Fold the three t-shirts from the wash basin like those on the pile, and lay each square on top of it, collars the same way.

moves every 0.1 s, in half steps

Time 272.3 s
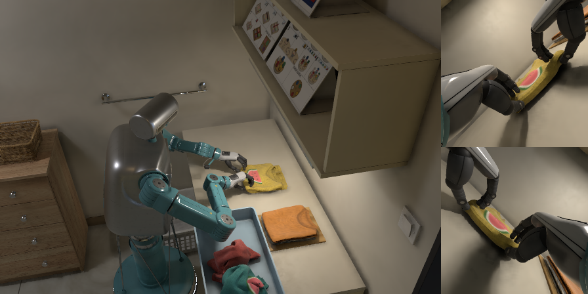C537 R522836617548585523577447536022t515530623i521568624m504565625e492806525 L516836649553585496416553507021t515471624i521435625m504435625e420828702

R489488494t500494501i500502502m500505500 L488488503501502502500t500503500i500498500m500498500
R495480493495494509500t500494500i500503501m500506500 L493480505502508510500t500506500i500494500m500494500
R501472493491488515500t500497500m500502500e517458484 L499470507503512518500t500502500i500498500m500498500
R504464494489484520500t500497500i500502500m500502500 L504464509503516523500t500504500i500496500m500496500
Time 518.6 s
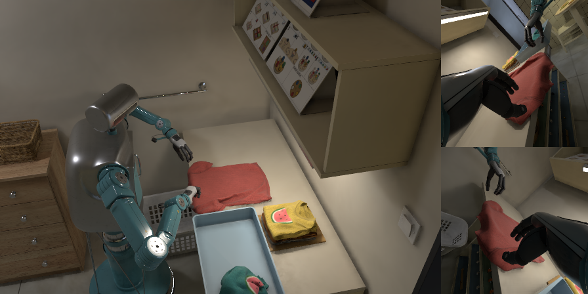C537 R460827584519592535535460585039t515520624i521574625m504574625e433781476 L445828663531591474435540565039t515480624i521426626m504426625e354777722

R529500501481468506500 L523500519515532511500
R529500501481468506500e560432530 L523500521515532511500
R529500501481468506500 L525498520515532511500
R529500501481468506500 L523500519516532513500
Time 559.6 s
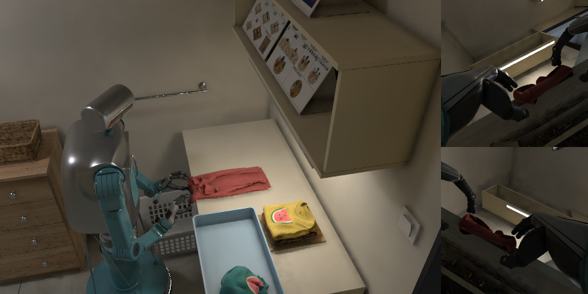C537 R452849604583509554507400505057t515511624i521583625m504583626e394830520 L445849640598509481491600502057t515489625i521417626m504417625e346826672

R509500507 L511498496
R509498507 L511498496
R509498505 L507498497
L504498499
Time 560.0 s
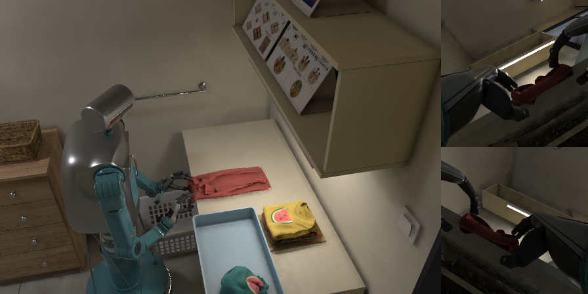C537 R454849606583509554507400505057t515511624i521583625m504583626e395830521 L448849639598509481491600502057t515489625i521417626m504417625e348826671

hold
hold
R500498500t500504500i500496500m500496500e491502499 L500498500t500496500i500504500m500504500
R500496500i500497500m500498500 L503496501i500502500m500502500
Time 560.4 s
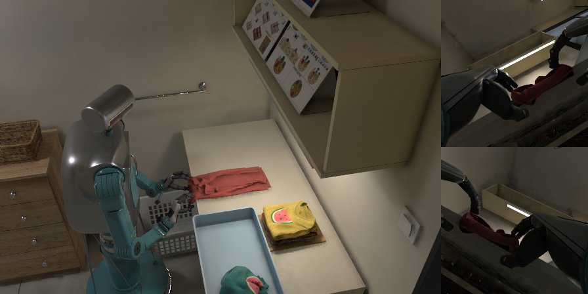C537 R455849606584509554507400505056t515511624i521582625m504583626e395830521 L448848639598509481491600502056t515489625i521418626m504418625e347826671

R500494500t500502500i500498500m500498500 L503496501t500498500m500502500
R502496499t500506500i500495500m500494500 L503494501t500495500i500505500m500505500
R502496499t500504500i500495500 L502494499
R503494501t500506500i500493500m500493500 L502494499t500494500i500507500m500507500
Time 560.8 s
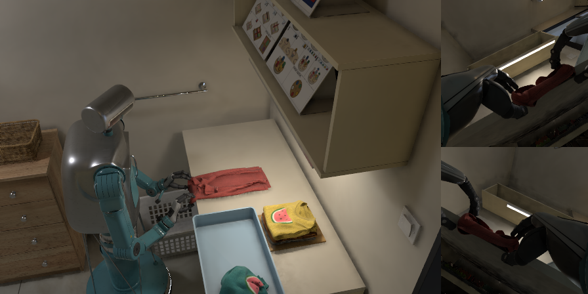C537 R455848606583509554507400505044t515517625i521576626m504576626e394830520 L448847639598509481491600502044t515483625i521424626m504424625e347826671

R503494501t500510500i500493500m500494500 L502494499t500490500i500506500m500507500
Rt500511500i500493500m500492500 L501494502t500489500i500508500m500507500
R502496499t500511500i500492500m500492500 L501494502t500489500i500508500m500511500
R502494499t500505500i500493500m500492500 L503494501t500495500i500508500m500507500
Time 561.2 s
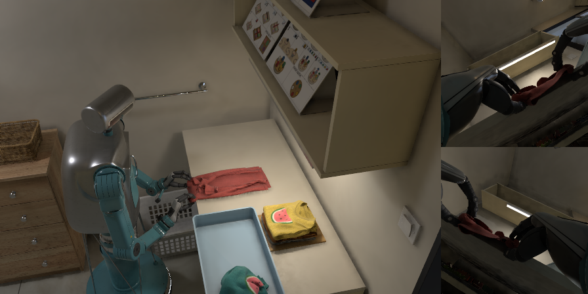C537 R455846606583509554507400505024t515529625i521567626m504567626e394830520 L449846639598509481491600502023t516472625i521433626m504434626e347826672

R502494499t500504500i500494500m500494500 L503494501t500495500i500506500m500506500
R500494500t500504500i500494500m500494500 L503496501t500496500i500506500m500506500
R501494502i500494500m500494500 L501496502t500495500i500506500m500506500
Rt500505500i500494500m500493500 L501494502t499494500i500506500m500506500
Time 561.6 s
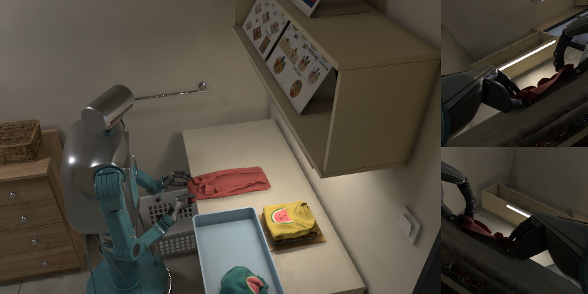C537 R455845606584509554507400505014t515532625i521561626m504561626e394830519 L449845639598509481491600502013t516468625i521439626m504440626e347826672

R502498499t500505500i500494500m500493499 Lt499494499i500507499m500506499
Rt500505500i500494500m500493499 Lt500494499i500507499m500506499
Rt500506500i500493500m500493499 Lt500494500i500506500m500506500
Rt500506499i500493499m500494499 Li500505500m500505500
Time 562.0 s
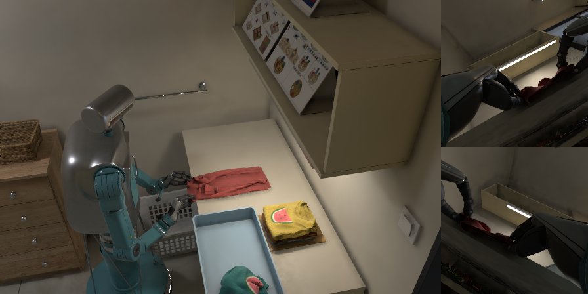C537 R455845606583509554507400505004t515536625i522555627m504554626e394830519 L449845639598509481491600502002t515463625i521446626m504446626e346826672

Rt500507499i500491498m500493499 Lt500494499i500506499m500506499
Rt500506499i499495498m500492498 Lt500491499i500507498m500508499
Rt500509498i499492498m501496498 Lt501491497i499505498m501504498
Rt501517495i498488496m501494497 Lt501484495i499509497m501506497
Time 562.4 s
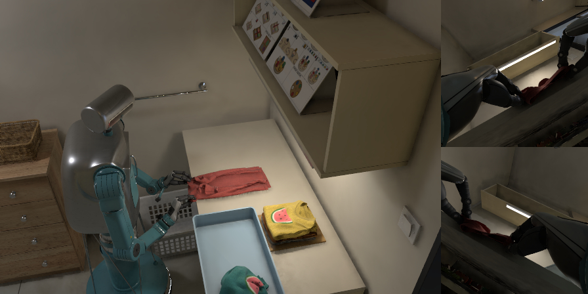C537 R455845606584508554507400505002t515536626i522554627m504553627e394830519 L449844639598509481492600502000t515462626i522448626m504447627e346826672

Rt501522492i498484494m501492495 Lt502478492i498514495m501509495
hold
Lt502478492
Ri499484494
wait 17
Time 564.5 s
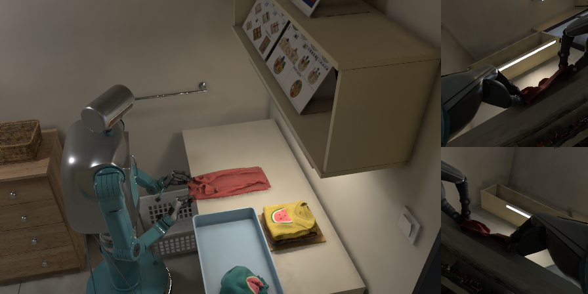C537 R455845606584508554507400505001t515537626i522553626m503553627e394830519 L449845639598509481492600502000t515462626i522449626m503447627e346826672

R501490502500500504500 L501488502499502503500
R501476502499500507500 L501474502498502505500
R502466499499500507500 L501464504499500507500
R502464499499500509500 L503462503499500509500
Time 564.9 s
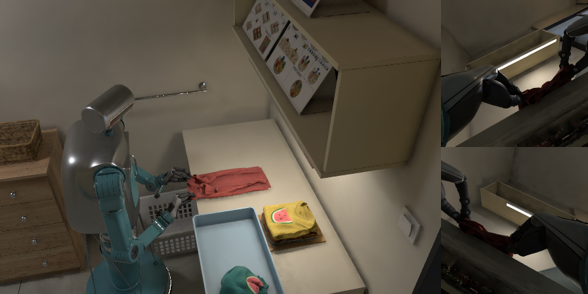C537 R456840606583512554511401506001t515537626i522552626m503553627e393830516 L449839640597513481487599501000t515462626i522449626m504449626e343824674

R508462499498500516500 L509460505497500514500e477484518
R515456500496500521500 L513456506496500521500
R519454503495500526500 L517454506495500526500
R520454503493500526500 L519454505495500526500
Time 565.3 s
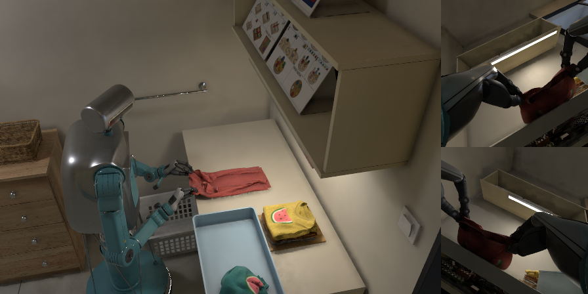C537 R459831606580528553527404508001t515537626i522552626m503553626e389829512 L452831641594527480472596498000t515462626i522449626m504449626e338821677

R523454504493500526500e451504513 L519456505493498526500
R523456504495500526500 L522458506493498526500
R525460503497500525500e445506546 L525460507495500526500
R527462502496500523500e463504547 L526462507496502523500
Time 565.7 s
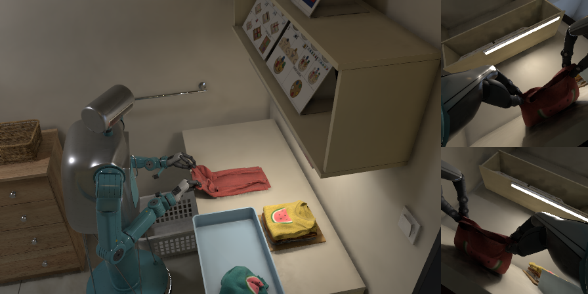C537 R463824607574542552543410512001t515536626i522552626m503553626e378829518 L456824642588542479456590495000t515462626i522449626m504450626e334822670

R527462504496500521500e503504529 L528466506496500523500
R528464506496500521500 L528468506496500523500
R528470506494500524500 L529468503496500523500
R528472506494500524500 L530470505494500524500e558522431
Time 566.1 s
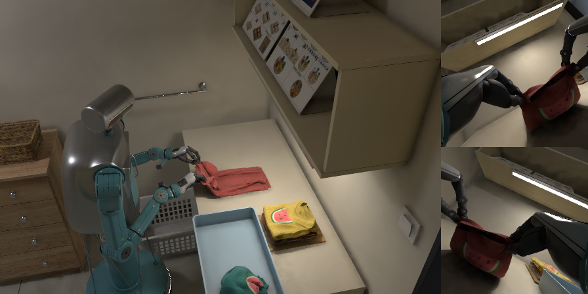C537 R470816608565556551558420514001t515536626i522552626m503552626e385830520 L463816643579557477441580492000t515462626i522449626m504450626e340827652

R529472508494498524500 L533472506494500524500e568518460
R530472510495498526500 L533474508494500524500e574516485
R534472510495500526500 L536474509496500523500e581512504
R537474511494500524500 L539476510497500525500e586510521
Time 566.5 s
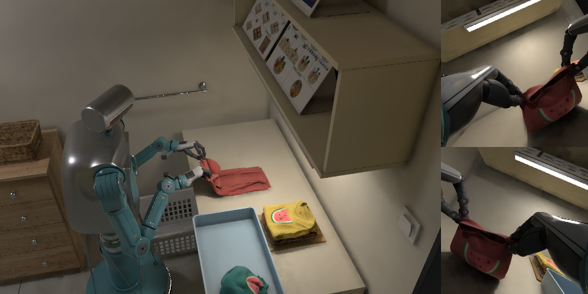C537 R476811610554569549571432517001t515536626i522551626m503552626e402829522 L470811645569568475428569490000t515462626i522449626m504450626e355831647

R541474510494500524500 L541476511495500526500e590504535
R542476509494500524500e584474520 L543478511494500524500e591496543
R542478509494500524500e591464513 L542478509496500523500e590490548
R542482509496500523500e587460508 L542480507496500523500e587484549
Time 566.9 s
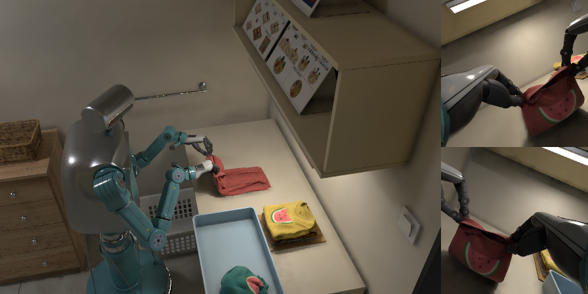C537 R483807611543577546580444519001t515536626i522551626m504552626e419824527 L477807647557577473418556488000t515462626i522449626m504450626e374830655

R528486506498500516500 L528486506498500516500
hold
hold
hold
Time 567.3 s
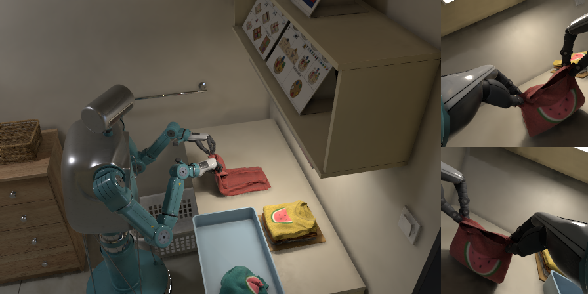C537 R486806612537581546584450520001t515536626i522551626m504552626e426821528 L480806647552581472415550487000t515462626i522449626m504450626e382829660

hold
hold
L500498500
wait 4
B501500500
B502500500
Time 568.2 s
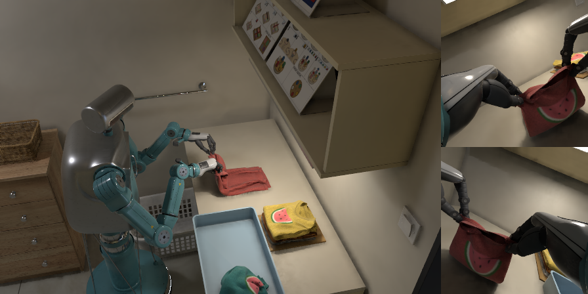C537 R486806612538581546584450520001t515536626i522551626m504552626e426821528 L480806647552581472415550487000t515462626i522449626m504450626e382829660

B503500500
B503500500
B504500500
B506500500
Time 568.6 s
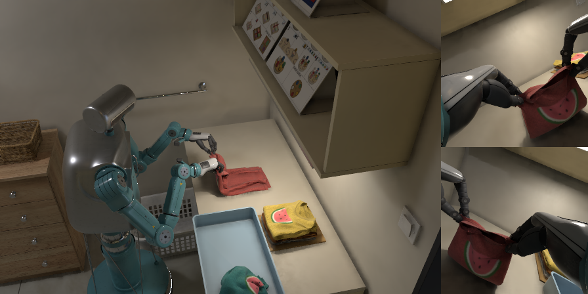C537 R488806612538581546584450520001t515536626i522551626m504552626e428821528 L482806648552581472415550487000t515462626i522449626m504450626e384829660

B507500500
B507500500
B508500500
B509500500
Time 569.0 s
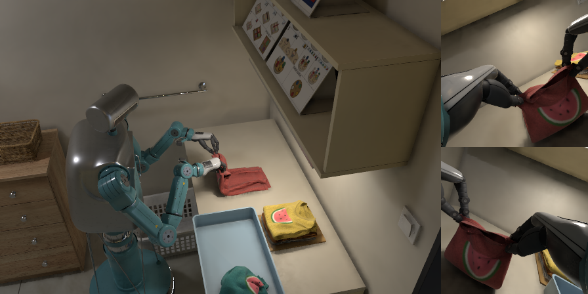C537 R491806613538581546584450520001t515536626i522551626m504552626e431821529 L485806648552581472415550487000t515462626i522449626m504450626e387829660

B509500500
B510500500
B510500500
B510500500
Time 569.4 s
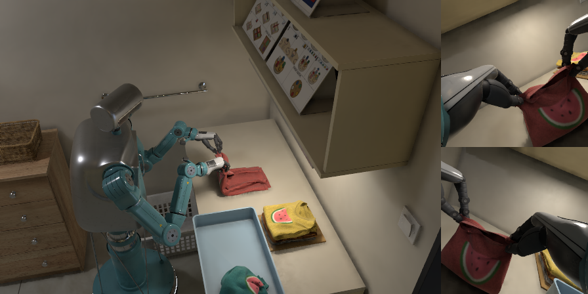C537 R495806614538581546584450520001t515536626i522551626m504552626e435821530 L489806649552581472415550487000t515462626i522449626m504450626e391829661

B511500500
B511500500
B510500500
B510500500
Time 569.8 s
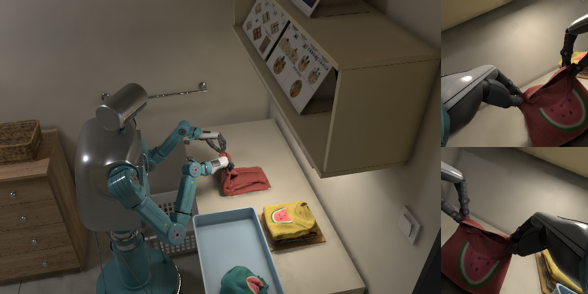C537 R500806615537581546584450520001t515536626i522551626m504552626e440821531 L493806650552581472415550487000t515462626i522449626m504450626e395829662

B510500499
B509500499
B509500500
B508500500
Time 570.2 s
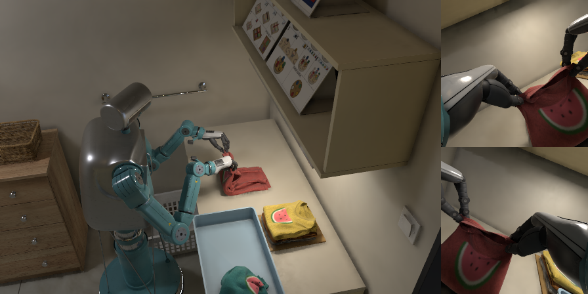C537 R504806615538581546584450520001t515536626i522551626m504552626e444821531 L498806651552581472415550487000t515462626i522449626m504450626e400829663

B507500500
B506500500
B506500500
B505500500
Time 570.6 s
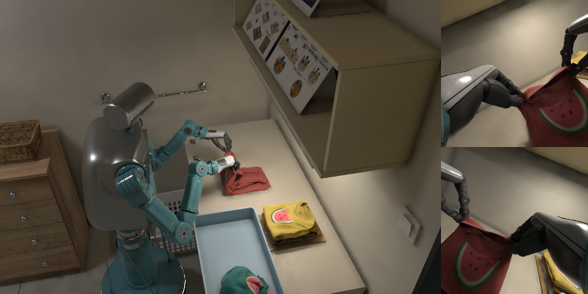C537 R507806616538581546584450520001t515536626i522551626m504552626e447821532 L501806651552581472415550487000t515462626i522449626m504450626e403829664

B503500500
B502500500
hold
hold
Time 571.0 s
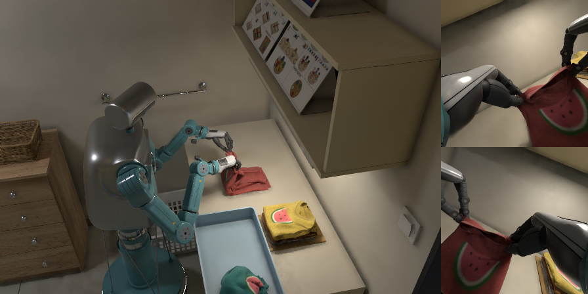C537 R508806616538581546584450520001t515536626i522551626m504552626e448821532 L502806651552581472415550487000t515462626i522449626m504450626e404829664

hold
B501500500
hold
B502500500
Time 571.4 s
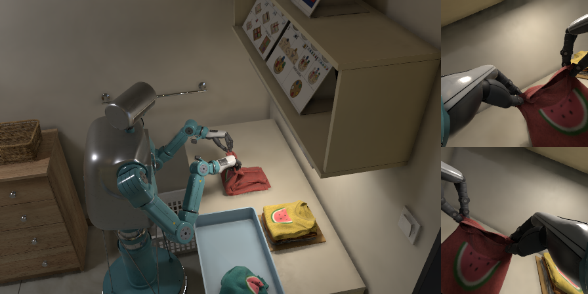C537 R508806616538581546584450520001t515536626i522551626m504552626e448821532 L502806651552581472415550487000t515462626i522449626m504450626e404829664

hold
B502500500
B503500500
B503500500
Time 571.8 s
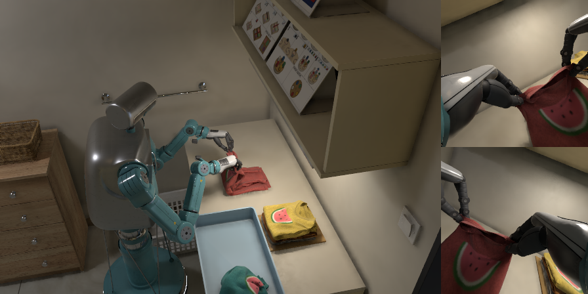C537 R509806616538581546584450520001t515536626i522551626m504552626e449821532 L503806652552581472415550487000t515462626i522449626m504450626e405829664

B503500500
B503500500
B504500500
B504500500
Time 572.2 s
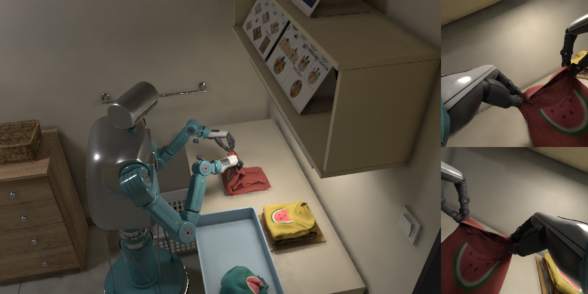C537 R510806617538581546584450520001t515536626i522551626m504552626e450821533 L504806652552581472415550487000t515462626i522449626m504450626e406829664

B504500500
B504500500
B505500500
B505500500
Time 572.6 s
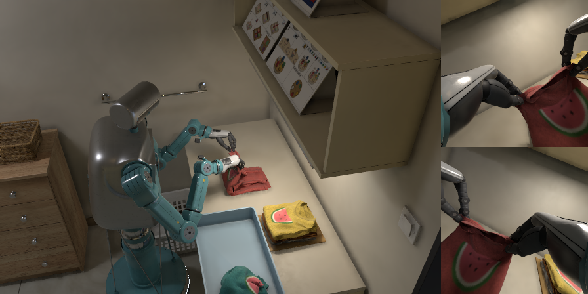C537 R512806617538581546584450520001t515536626i522551626m504552626e452821533 L506806652552581472415550487000t515462626i522449626m504450626e408829665

B505500500
B505500500
B505500500
B505500500
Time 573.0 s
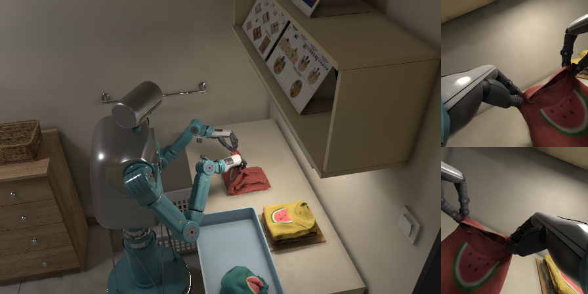C537 R515806617538581546584450520001t515536626i522551626m504552626e454821534 L509806653552581472415550487000t515462626i522449626m504450626e410829665

B505500500
B506500500
B506500500
B505500500
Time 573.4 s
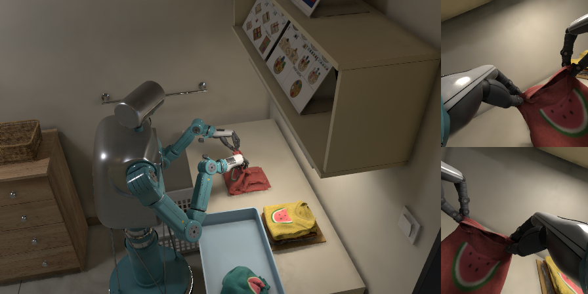C537 R517806618538581546584450520001t515536626i522551626m504552626e457821534 L511806653552581472415550487000t515462626i522449626m504450626e413829666

B505500500
B505500500
B505500500
B505500500
